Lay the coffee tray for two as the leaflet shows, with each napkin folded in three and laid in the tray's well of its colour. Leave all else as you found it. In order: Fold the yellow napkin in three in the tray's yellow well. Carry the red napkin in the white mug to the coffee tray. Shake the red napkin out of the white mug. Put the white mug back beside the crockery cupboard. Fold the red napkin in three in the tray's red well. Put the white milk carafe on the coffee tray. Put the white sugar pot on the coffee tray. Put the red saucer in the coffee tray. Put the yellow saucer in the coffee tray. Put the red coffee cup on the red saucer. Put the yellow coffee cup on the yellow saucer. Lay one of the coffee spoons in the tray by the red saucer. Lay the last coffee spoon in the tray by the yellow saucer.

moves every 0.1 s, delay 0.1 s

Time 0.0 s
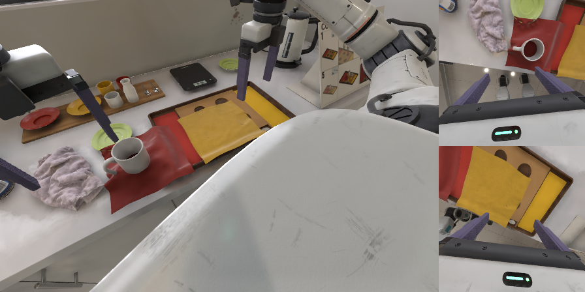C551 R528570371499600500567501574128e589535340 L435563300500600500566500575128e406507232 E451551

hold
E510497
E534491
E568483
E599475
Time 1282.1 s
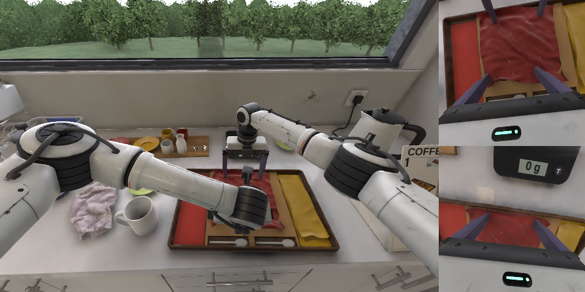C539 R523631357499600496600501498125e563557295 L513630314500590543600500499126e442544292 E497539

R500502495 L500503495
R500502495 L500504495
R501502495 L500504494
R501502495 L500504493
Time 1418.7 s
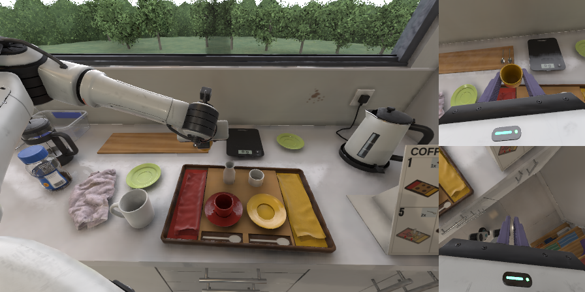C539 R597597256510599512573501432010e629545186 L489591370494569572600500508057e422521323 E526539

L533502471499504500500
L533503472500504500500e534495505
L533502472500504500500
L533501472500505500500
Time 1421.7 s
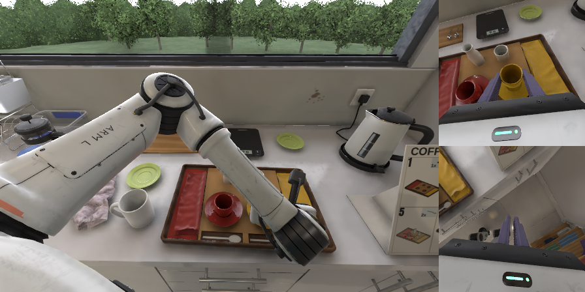C539 R595596255510599512572501431010e627543185 L537614329511570570599500485057e476533322 E526539

L499506500
L500505500
L500505500
L500505500
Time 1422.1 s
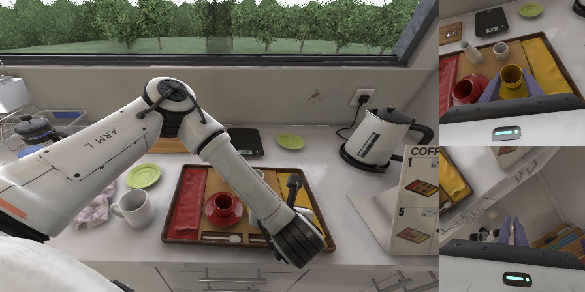C539 R595596255510599512572501431010e627543185 L537617329511570570599500485057e477535322 E526539

L500504500
L500503500
L500502500
L500502500
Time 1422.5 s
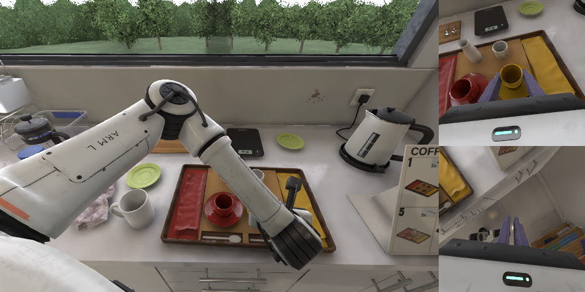C539 R595596255510599512572501431010e627543185 L537618329511570570599500485057e477535321 E526539

L500502500
L500502500
L500502500
L500502500
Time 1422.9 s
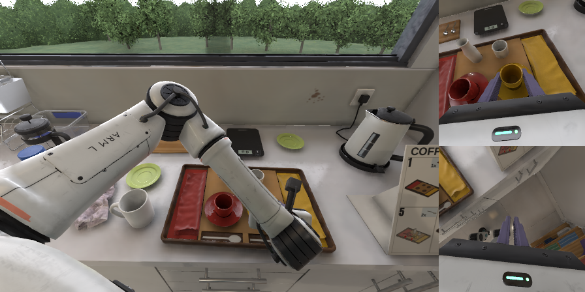C539 R595596255510599512572501431010e627543185 L537619329511570570599500485057e477536321 E526539

L500502500
L500502500
hold
L500500500
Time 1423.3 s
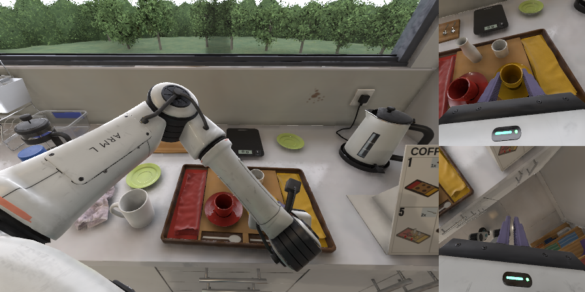C539 R595596255510599512572501431010e627543185 L537620329511570571599500485057e477536321 E526539

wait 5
L500500500500500500519
hold
hold
hold
hold
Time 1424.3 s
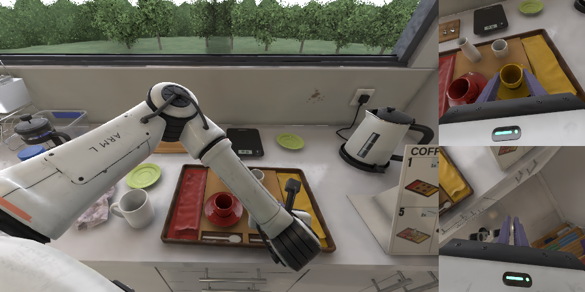C539 R595596255510599512572501431010e627543185 L537620329511570571599500485076e477536321 E526539

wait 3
L500497499
L500493497
L499487495
L499481494
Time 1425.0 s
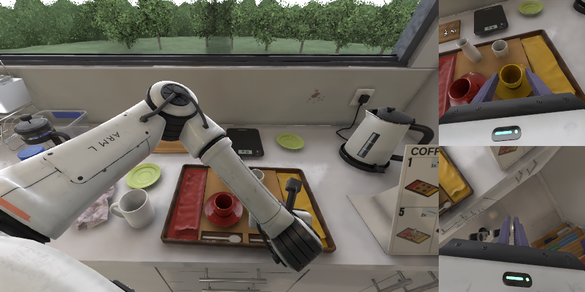C539 R595596255510599512572501431010e627543185 L537618328511570570599500485076e477534321 E526539

L498477495
L497474497500499500495
L497471502
L496469506
